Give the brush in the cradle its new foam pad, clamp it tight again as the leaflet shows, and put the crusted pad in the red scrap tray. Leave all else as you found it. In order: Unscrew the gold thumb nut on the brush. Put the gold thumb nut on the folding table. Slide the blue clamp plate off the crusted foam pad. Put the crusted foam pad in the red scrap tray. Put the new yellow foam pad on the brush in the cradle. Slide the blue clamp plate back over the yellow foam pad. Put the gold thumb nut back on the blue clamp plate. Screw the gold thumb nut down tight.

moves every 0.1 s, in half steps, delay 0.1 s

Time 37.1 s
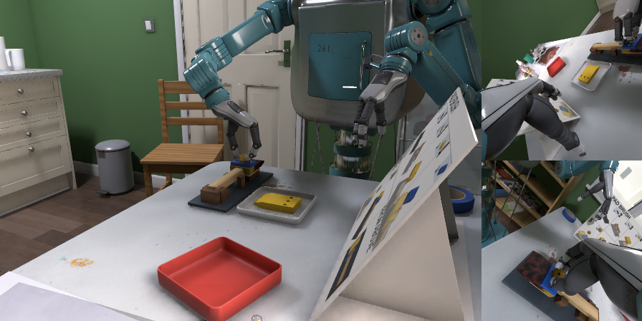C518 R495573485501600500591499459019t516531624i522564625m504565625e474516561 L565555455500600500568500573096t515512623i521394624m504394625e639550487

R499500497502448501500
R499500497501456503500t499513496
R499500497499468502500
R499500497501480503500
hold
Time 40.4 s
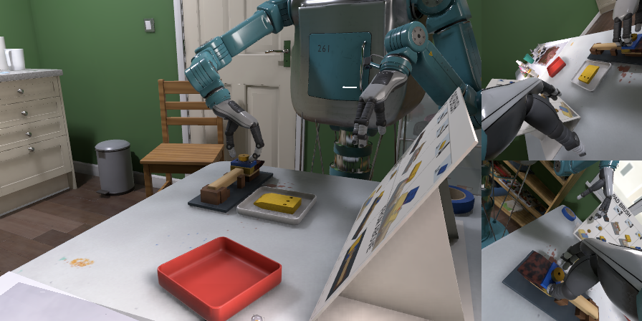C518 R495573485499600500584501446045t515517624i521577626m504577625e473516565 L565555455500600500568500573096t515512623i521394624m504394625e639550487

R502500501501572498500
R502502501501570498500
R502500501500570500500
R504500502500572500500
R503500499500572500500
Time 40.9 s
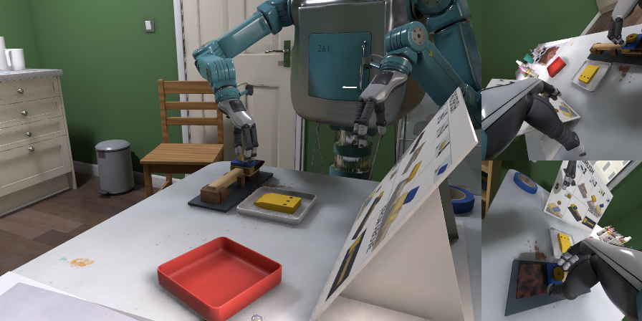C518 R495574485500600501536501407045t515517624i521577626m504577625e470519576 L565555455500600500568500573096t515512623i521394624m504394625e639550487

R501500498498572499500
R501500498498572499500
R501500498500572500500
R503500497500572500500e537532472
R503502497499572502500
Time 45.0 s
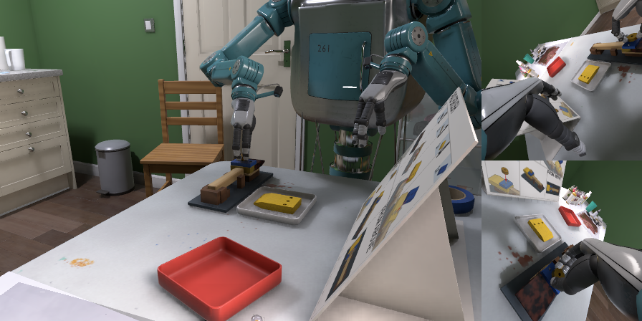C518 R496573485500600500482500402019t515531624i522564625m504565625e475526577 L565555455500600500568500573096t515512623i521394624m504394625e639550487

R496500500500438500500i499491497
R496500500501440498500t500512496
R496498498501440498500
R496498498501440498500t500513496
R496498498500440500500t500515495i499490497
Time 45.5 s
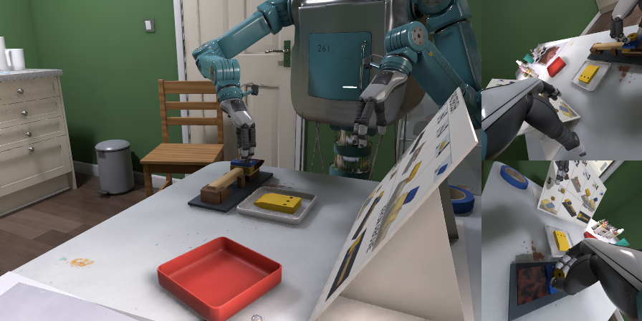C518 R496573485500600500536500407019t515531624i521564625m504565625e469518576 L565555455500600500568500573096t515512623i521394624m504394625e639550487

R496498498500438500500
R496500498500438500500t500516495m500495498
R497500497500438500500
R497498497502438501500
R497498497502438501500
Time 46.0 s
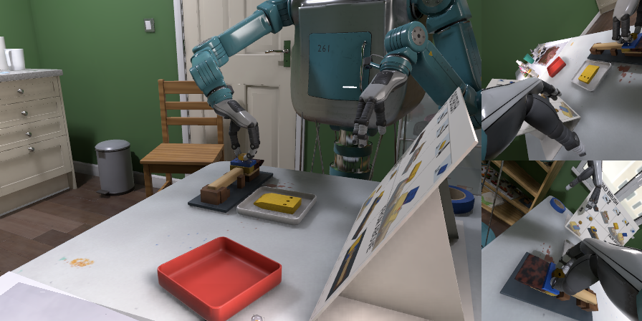C518 R495573485500600499576500435019t515531624i521564625m504565625e471515567 L565555455500600500568500573096t515512623i521394624m504394625e639550487

R497498497502440501500
R499498497500442500500
R499498497500448500500
R499498497502458501500
R500498496502468501500
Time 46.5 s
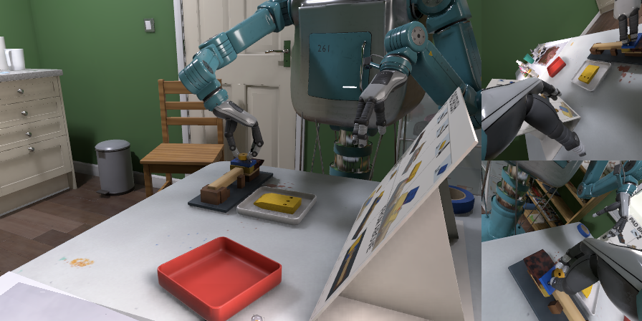C518 R495573485500600499599500484019t516531624i521564625m504565625e478513552 L565555455500600500568500573096t515512623i521394624m504394625e639550487

R500498496502480501500
R499500497
hold
hold
hold
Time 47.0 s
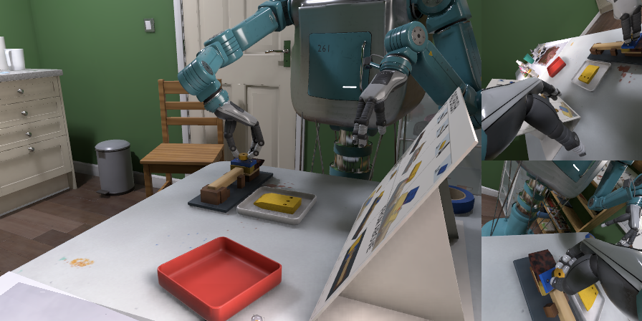C518 R495573484500600500600500504019t516531624i521564625m504565625e482511547 L565555455500600500568500573096t515512623i521394624m504394625e639550487

Rt499508498i500494498m500497499
Rt499500500i500499500m500499500
Rt500499500i500501500m500501500
Rt500498500i500501500m500502500
Rt500498500i500502500m500502500
Rt500497500i500502500m500503500
Rt500491500i500508500m500508500
Rt499489500i500511499m500508500
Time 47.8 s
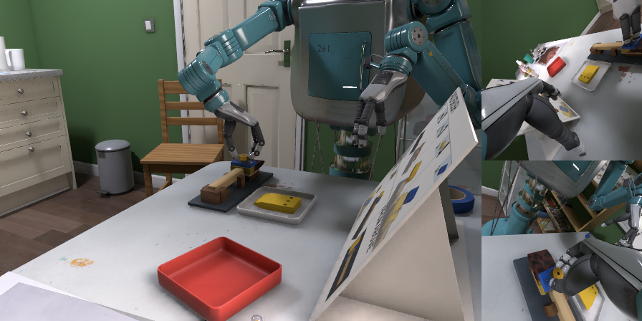C518 R494573484500600500600500503026t516527624i521569626m503569625e482511547 L565555455500600500568500573096t515512623i521394624m504394625e639550487

Ri500508500
Ri500503500m501503500
hold
hold
R500500500500504500500
R500500500500514500500
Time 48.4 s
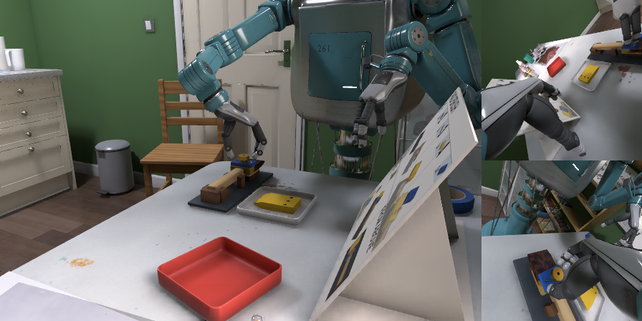C518 R494573484500600500600500503045t515517624i521577625m504577625e482511546 L565555455500600500568500573096t515512623i521394624m504394625e639550487

R499500502500528500500
R501502503500542500500e467510549
R501502503500554500500
R501500503500564500500
R502500501498570499500
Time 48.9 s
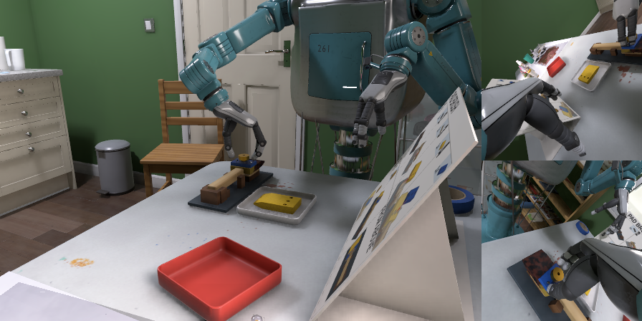C518 R495573484500600501597501475045t515517624i521577625m504577625e476513556 L565555455500600500568500573096t515512623i521394624m504394625e639550487

R502500501498570499500
R502500501498570499500
R502500501500572500500e480498550
R504502502501572498500
R504500502501572498500
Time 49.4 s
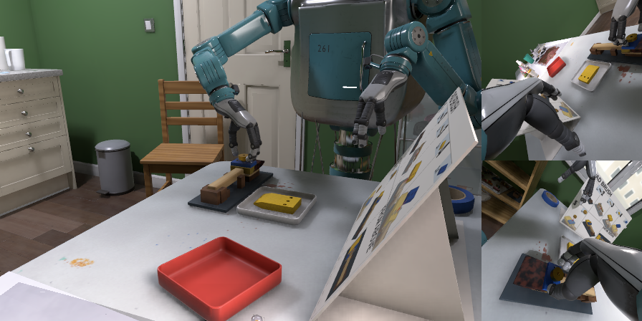C518 R495573485499600500563501422045t515517624i521577625m504577625e469515571 L565555455500600500568500573096t515512623i521394624m504394625e639550487

R504502502501570498500
R502500501500570500500
R503500499498572499500
R501500498497574501500
R501500498499572502500
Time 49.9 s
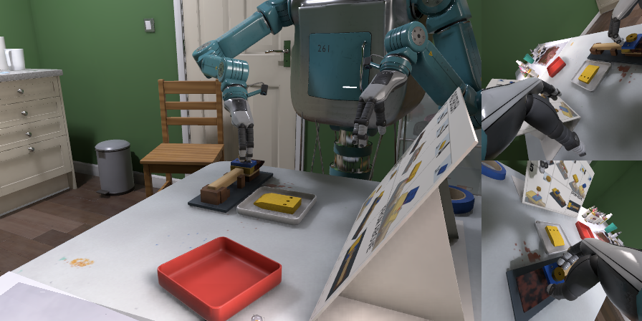C518 R496573485500600501511501401045t515517624i521577625m504577625e470520577 L565555455500600500568500573096t515512623i521394624m504394625e639550487

R501500498500572500500
R502500496500572500500
R501502498502572501500
R501502498502572501500
R501500498502572501500e546520452
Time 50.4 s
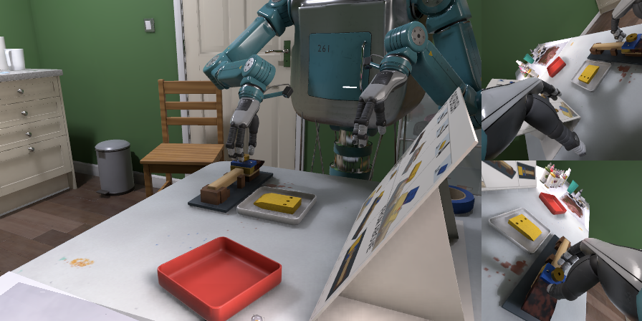C518 R496573484501600500443500418045t515517624i521577625m504577625e480530572 L565555455500600500568500573096t515512623i521394624m504394625e639550487

R501500498501572503500
R500500496501572503500
R502504496502566501500
R501502498502560501500
R500502500502550501500
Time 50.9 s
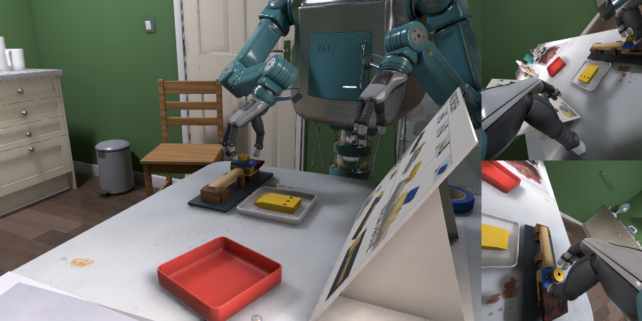C518 R496573483500600499405500468045t515517624i521577625m504577625e493535559 L565555455500600500568500573096t515512623i521394624m504394625e639550487

R500500500502536501500e522496472
R500502500500522500500
hold
R500500500
hold
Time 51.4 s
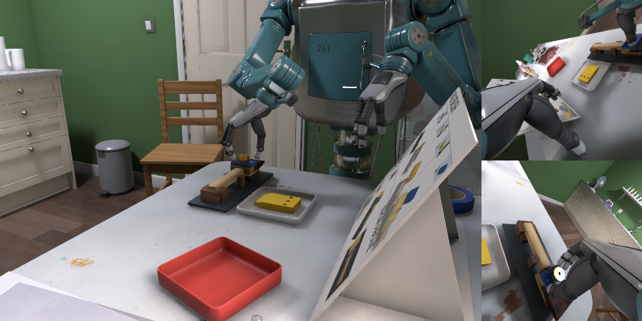C518 R496573483500600500400500496045t515517624i521577625m504577625e499535553 L565555455500600500568500573096t515512623i521394624m504394625e639550487

hold
Rt500503500i500497500m500497500
Rt500509500i500491500m500492500
Rt500512500i500488500m500488500
Rt500502500i500499500m500499500
Rt501508499i500495499m500497499
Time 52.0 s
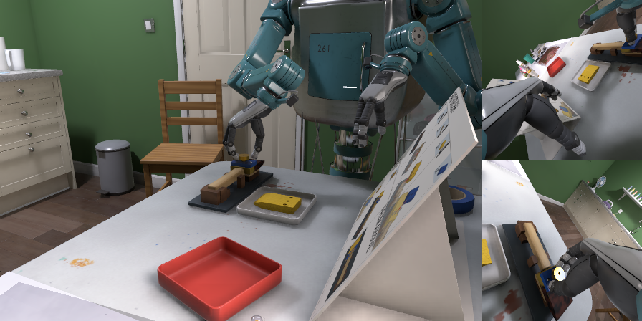C518 R496573483500600500400500496027t515526624i521568626m504568625e499535553 L565555455500600500568500573096t515512623i521394624m504394625e639550487

Rt500501500i500495500m500496500
Rt500503500i500495500m500495500
Rt500502500i500501500m500496500
Rt500505499i500497499m500500499
Rt501512496i499492497m500498498
Rt501515496i499489497m500496498
hold
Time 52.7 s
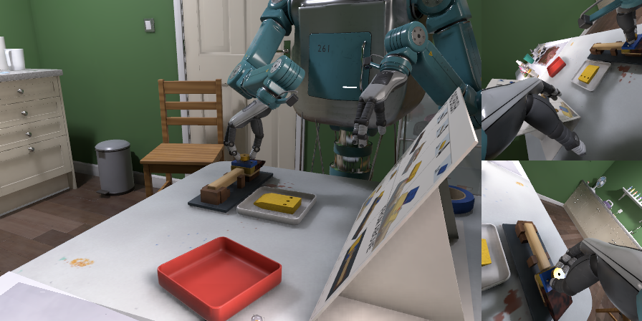C518 R496573483500600500400500496020t516530623i521565625m504566625e499535553 L565555455500600500568500573096t515512623i521394624m504394625e639550487

Ri500490497m500495498
R500500500500492500500
R500500500500482500500
R499500502500468500500m500495499
R501500503500458500500
R501500503500450500500
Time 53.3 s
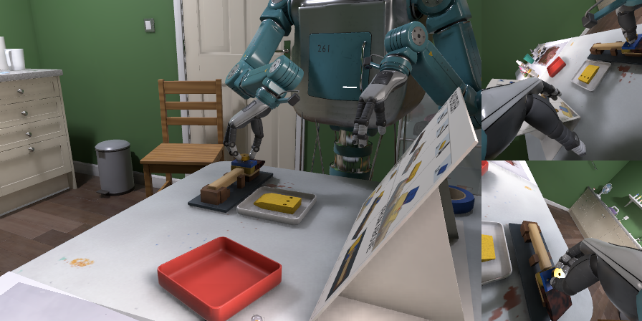C518 R496573483500600500401500484019t516531624i521564625m504565624e496535556 L565555455500600500568500573096t515512623i521394624m504394625e639550487

R501500503500442500500
R499500502500440500500e450484542
R499500502500440500500t500515495i499489497
R499498502500438500500t501518494i499488496m501494498
R499498502501438498500t501520493i499486496m501493498
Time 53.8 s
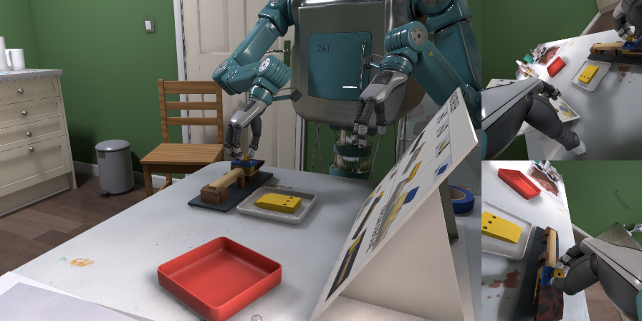C518 R496573484499600500422500438019t516531624i521564625m504565625e485532566 L565555455500600500568500573096t515512623i521394624m504394625e639550487

R499498502501440498500
R499500502498440499500t501520493i499485495m500492497
R497500501498438499500
R497498501501438498500t501518494i499487496e463464522
R497498501501440498500t500517494i499488496m500493497
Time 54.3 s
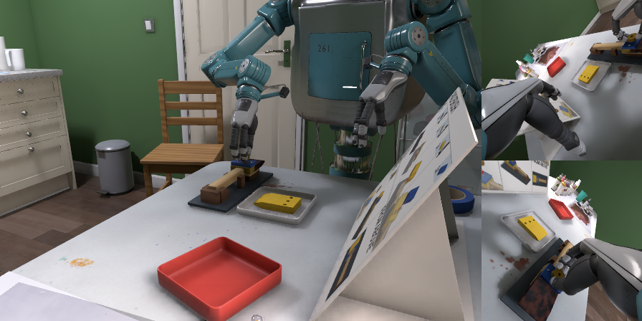C518 R496573484499600500466500406018t516531624i521564625m504565625e476527575 L565555455500600500568500573096t515512623i521394624m504394625e639550487

R497498501500440500500t500517495m501494498
R497498501500440500500t500516495i500489497
R496498500501440498500t500515495
R496498500501438498500m500494498
R496498498500438500500i499490497
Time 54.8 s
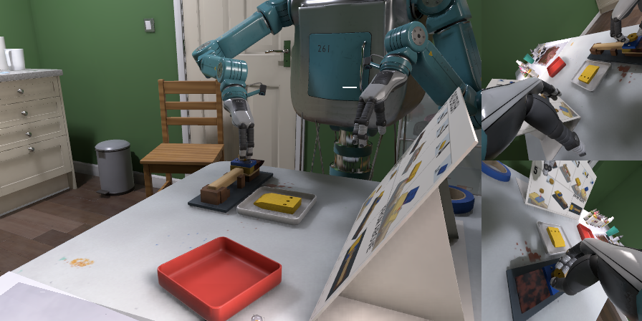C518 R496573485499600500515500401019t515531624i521564625m504565625e469518577 L565555455500600500568500573096t515512623i521394624m504394625e638550487

R498498499500440500500t500514496m500495498
R497498497500440500500t500513496i499491497
R496500498500438500500
R496500498500438500500
R496500498500438500500
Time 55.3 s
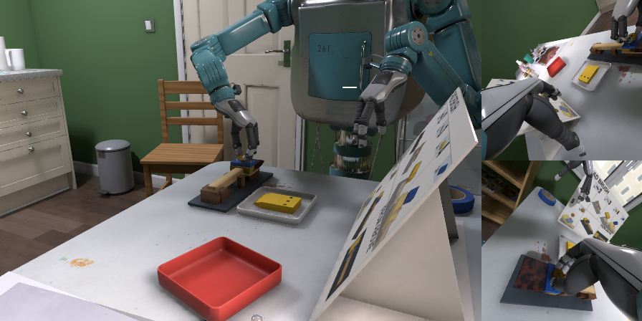C518 R495573485500600500569500427019t516530624i521564625m504565625e469514570 L565555455500600500568500573096t515512623i521394624m504394625e638550487

R499498497500438500500
R499498497502438501500
R499498497502440501500t500515495i499490497
R499498497502444501500
R499500497502452501500
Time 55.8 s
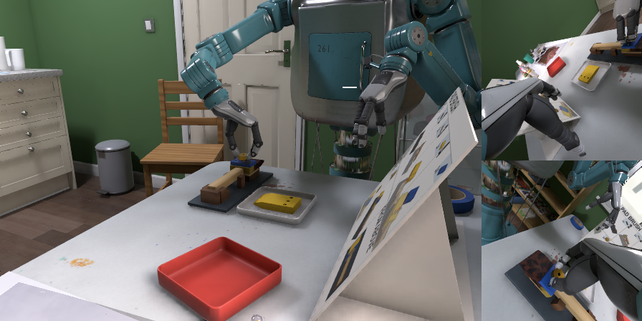C518 R495573485500600500595500469019t516530624i521564625m504565625e475513556 L565555455500600500568500573096t515512623i521394624m504394625e638550487

R499500497502462501500
R499500497501474503500t499516495i499488496m500494498
R498498499499486502500
hold
R498500499
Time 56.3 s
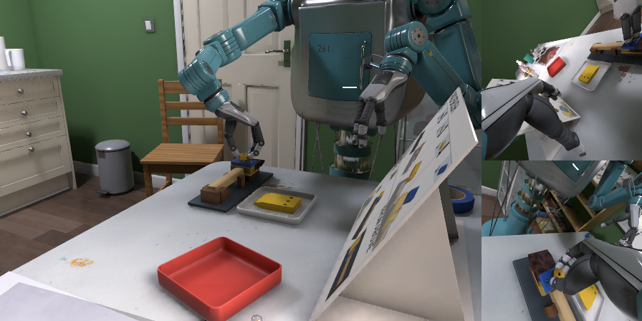C518 R495573484500600500600500503019t516531624i521564625m504565625e481510547 L565555455500600500568500573096t515512623i521394624m504394625e638550487

R499500497502500501500
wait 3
Rt499508498i500494499m500497499
Rt500499500i500499500m500499500
Ri500501500m500501500
Rt500498500i500501500m500502500
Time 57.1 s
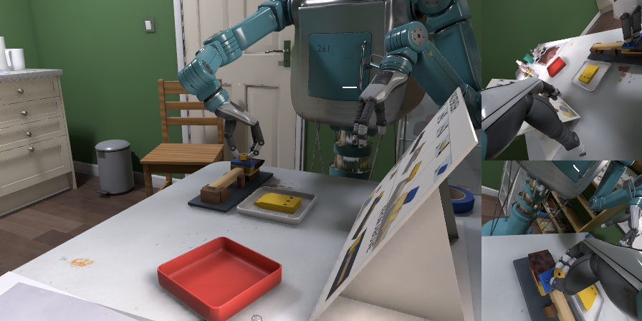C518 R495573484501600500600499504020t516531624i521565626m504565625e481510547 L565555455500600500568500573096t515512623i521394624m504394625e638550487

Rt500498500i500502500m500502500
Rt500497500i500502500m500503500
Rt499491500i499508499m500508499
Rt499490500i499511499m500509500
Rt499491501i500508500
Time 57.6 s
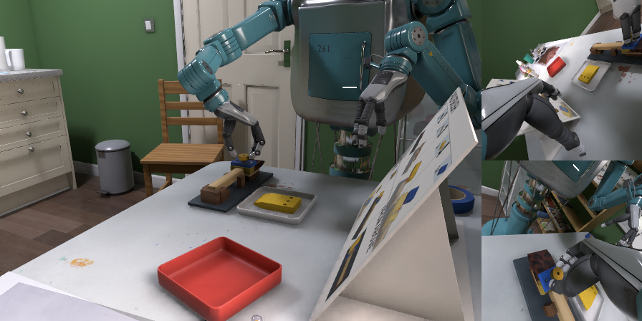C518 R494573484500600500600500504033t516524624i521572625m504572625e481510547 L565555455500600500568500573096t515512623i521394624m504394625e638550487

hold
Ri501500500
Rt500499500i500499500
R502502501500506500500
R502502501500514500500e487498516
R499500502500528500500
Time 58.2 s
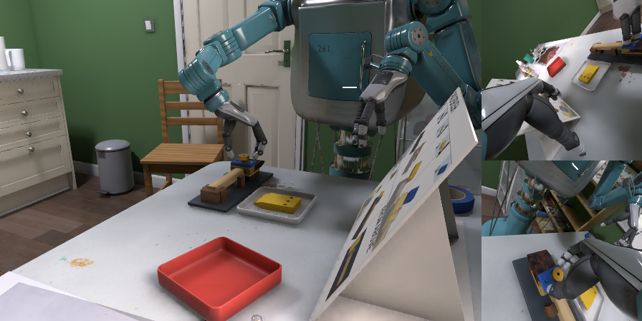C518 R495573484500600500600500501045t515517625i521577625m504577625e481510547 L565555455500600500568500573096t515512623i521394624m504394625e638550487

R497498501500542500500
R499502502500554500500
R500500500500564500500
R502500501500570500500
R503500503498572499500
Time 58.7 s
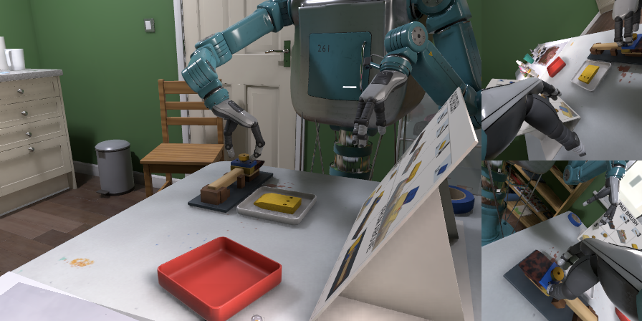C518 R495573484500600500590501457045t515517625i521577625m504577625e474513559 L565555455500600500568500573096t515512623i521394624m504394625e639550487

R503500503498570499500e474500558
R502500501501570498500
R502500501501572498500
R504502502500572500500
R504500502498570499500
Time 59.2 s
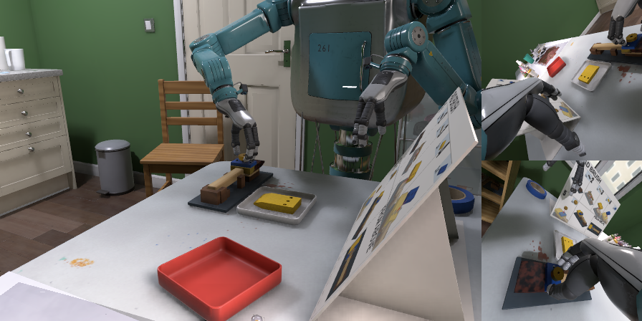C518 R495573485500600501552501415045t515517625i521577625m504577625e468513573 L565555455500600500568500573096t515512623i521394624m504394625e639549487

R503500499498570499500
R503502499500572500500
R501500498500574500500
R501500498500574500500
R501500498500572500500
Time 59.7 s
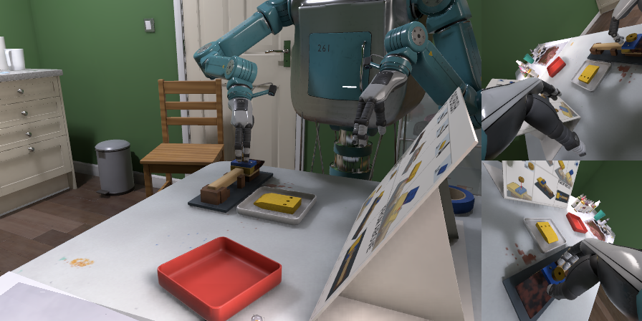C518 R496573485500600500484500401045t515517625i521577625m504577625e471520576 L565555455500600500568500573096t515512623i521394624m504394625e639549487

R502500496499572502500
R502500496499572502500e537530461
R501502498500572500500
R501502498502570501500
R501500498502572501500
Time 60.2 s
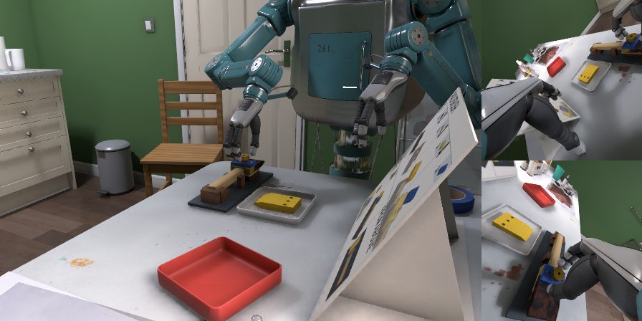C518 R496573484501600499433500426045t515517625i521577625m504577625e480529569 L565555455500600500568500573096t515512623i521394624m504394625e639550487

R503502499502572501500
R501502498502568501500e549508449
R501502498502560501500
R499500497502548501500
R500502500502536501500
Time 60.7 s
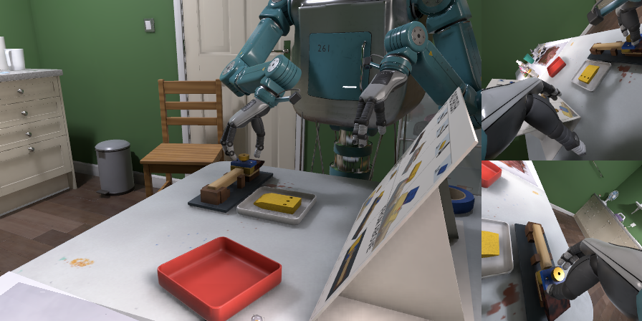C518 R496573483500600500402500483045t515517625i521577625m504577625e493533557 L565555455500600500568500573096t515512623i521394624m504394625e639550487

R500500500502522501500
R501500498500510500500
hold
R500500500
hold
Rt500503500i500497500m500497500
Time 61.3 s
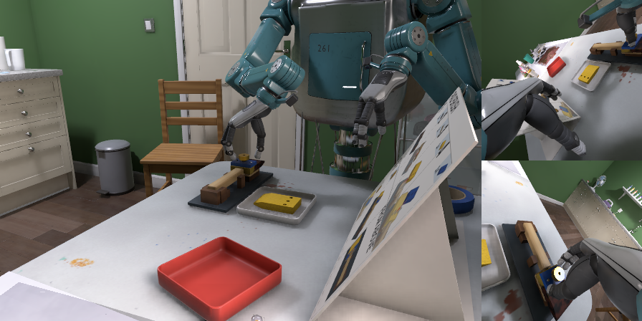C518 R496573483500600500400500497045t515517625i521577625m504577625e497533553 L565555455500600500568500573096t515512623i521394624m504394625e639550487

Rt500509500i500491500m500491500
Rt500513500i500488500m500488500
Rt500503500i500497500m500498500
Rt501507498i500495499m500497499
Rt501513496i500492497m500496498
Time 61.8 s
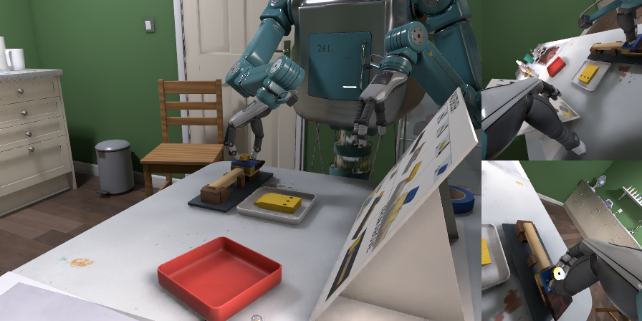C518 R496573483500600500400500496026t515526625i521568626m504567626e497533553 L565555455500600500568500573096t515512623i521394624m504394625e639550487

Rt502524492i500484495m500490497
Rt501517495i500487497m500493498
R500500500500498500500t501512497i499490498m501496499
R500500500500490500500i499491498
R500500500500482500500
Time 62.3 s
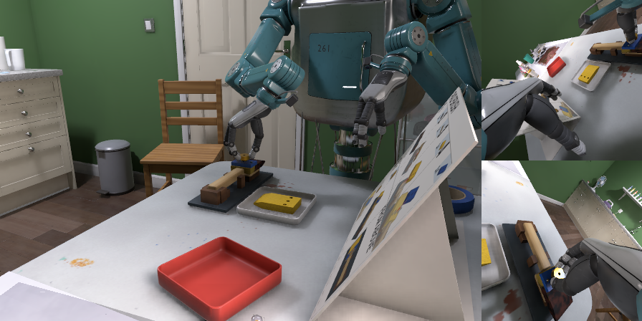C518 R496573483500600500400500495020t516531623i521565625m504565625e497533553 L565555455500600500568500573096t515512623i521394624m504394625e639550487

R500500500500470500500m500496499
R500500500500458500500
R499500502500448500500e458492535
R499500502500442500500t501514496i499490497m500495498
R501500503500440500500t501515496i499489497
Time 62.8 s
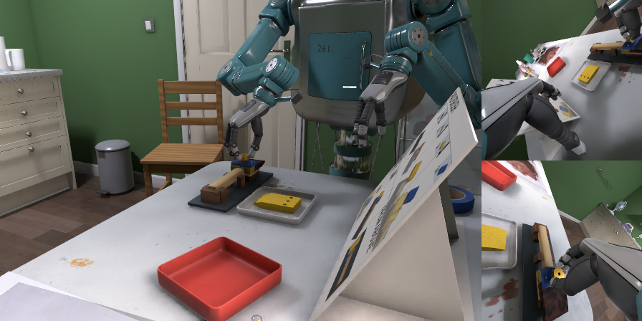C518 R496573484500600500408500461020t516531623i521565625m504565625e490533559 L565555455500600500568500573096t515512623i521394624m504394625e639550487

R501498503500440500500t501516495i499488496m500494498
R499498502501440498500t501517495
R497498501501440498500t501518494i500487496m501493498e455474540
R499500502498438499500t501520493i500485495
R499500502498438499500
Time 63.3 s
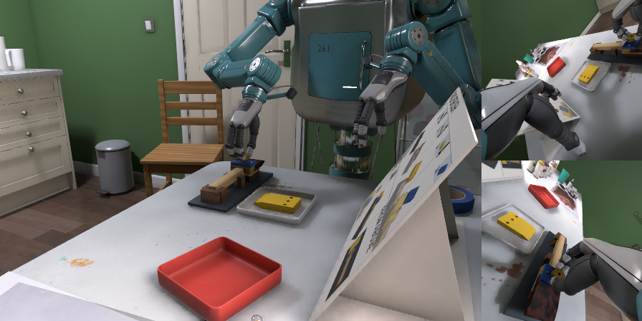C518 R496573484500600501442500419019t516531624i521564625m504565625e479528569 L565555455500600500568500573096t515512623i521394624m504394625e639550487

R499500502501440498500
R497500503501440498500
R497500503500440500500
R497498501500440500500t502519494i499487496e472460510
R497498501501440498500
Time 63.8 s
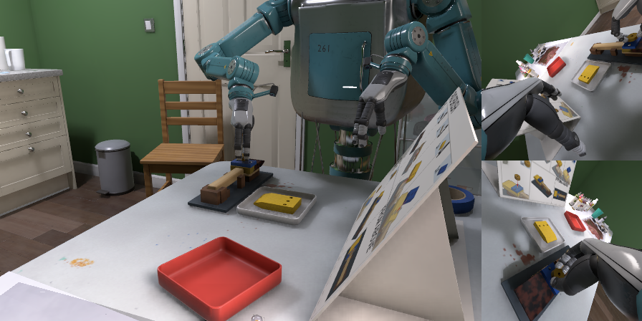C518 R496573485499600500493500400019t515531624i522564625m504565625e471521576 L565555455500600500568500573096t515512623i521394624m504394625e639550487

R497498501501438498500
R498498499500438500500t501517494i498488496
R498498499500438500500t501516495
R498498499500438500500i499489497m500494498
R498500499500438500500t501516495
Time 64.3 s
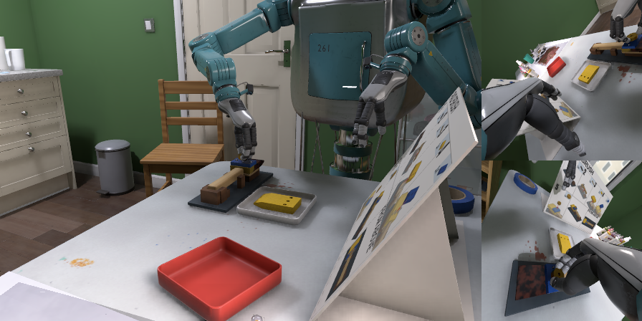C518 R495573485500600500546500411019t516531624i521564625m504565625e467512574 L565555455500600500568500573096t515512623i521394624m504394625e639549487

R499500497500440500500
R499500497500438500500t501515495
R499498497500438500500t500514496i499490497m500495498
R499498497500438500500
R499500497500438500500t499513496
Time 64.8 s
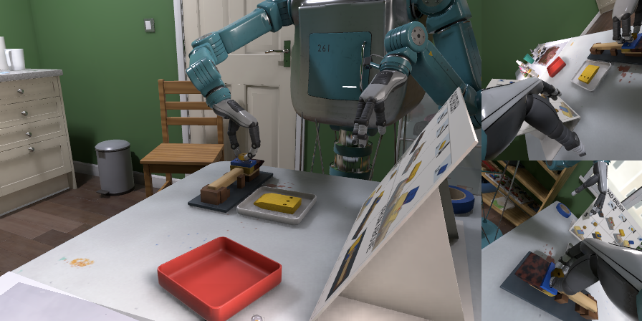C518 R495573484500600500586500449019t517531624i522564625m504565625e470512565 L565555455500600500568500573096t515512623i521394624m504394625e639549487

R499500497500440500500i499491497m500496498
R499498497500444500500
R499500497501452503500
R498500499501462503500t499515495i499489496m501495498
R498500499501474503500t499517494i499487496m501494498
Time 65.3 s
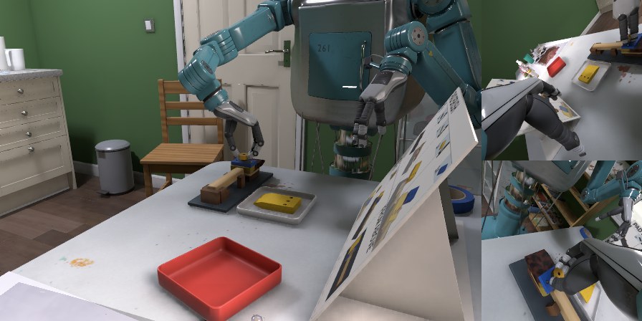C518 R495573484501600500600499495019t517531624i521565625m504565625e479510550 L565555455500600500568500573096t515512623i521394624m504394625e639549487

R498500499501486503500t500518494
Rt500519493i499486495m500493497
hold
R498500499500500500500
hold
Rt500519493i500485495
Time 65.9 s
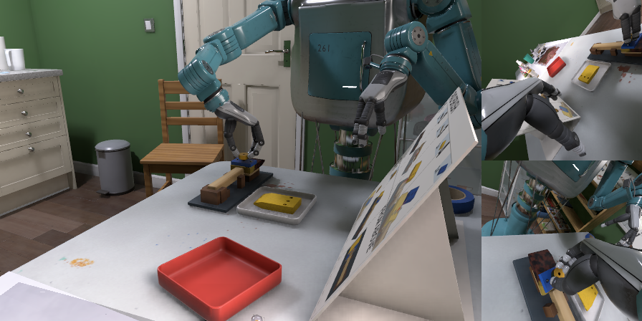C518 R495573484500600500600500504019t516531623i521565625m504565625e481509546 L565555455500600500568500573096t515512623i521394624m504394625e639549487

hold
Rt500510497i500492498m500496499
Rt500499500i499500500m500499500
Ri499501500m500501500
Rt500499500i499502500m500502500
Rt500499500i500502500m500502500
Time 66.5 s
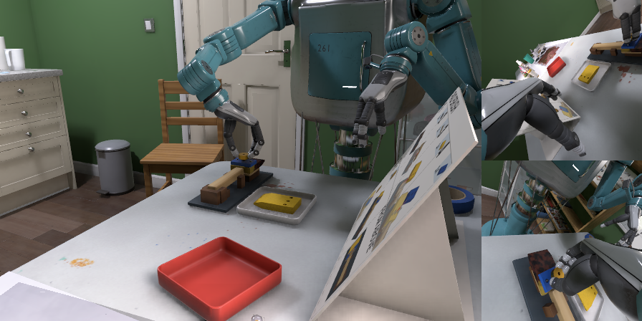C518 R495573484501600500600499504022t517530624i521566625m504566625e481509546 L565555455500600500568500573096t515512623i521394624m504394625e639549487

Rt500497500i500502500m500502500
Rt499489501i500508500m500508500
Rt499489501i500511500m500509500
Ri500508500
Rt499495500i500502500
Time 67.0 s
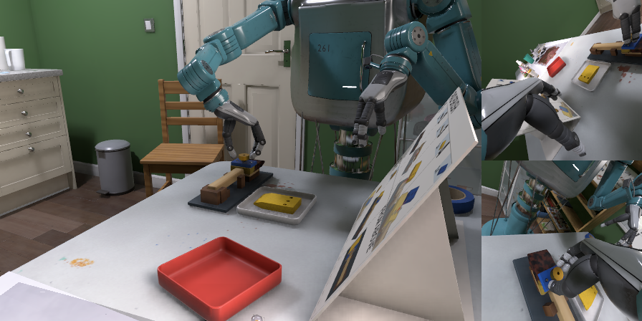C518 R494573484500600500600500504038t516522624i521575625m504573625e481509546 L565555455500600500568500573096t515512623i521394624m504394625e639549487

hold
hold
R500500500500506500500
R500500500500514500500
R501502503500528500500e475502531
R501502503500542500500
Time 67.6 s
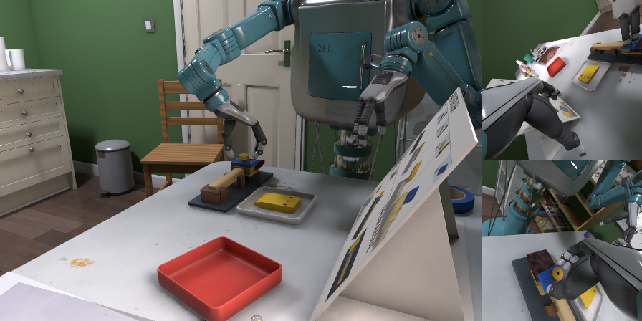C518 R495573484500600500600500499045t515517624i521577625m504577625e480509548 L565555455500600500568500573096t515512623i521394624m504394625e639549487

R498502504500554500500
R501502503500564500500
R501500503500570500500
R502498501500570500500
R502500501498570499500e473496556
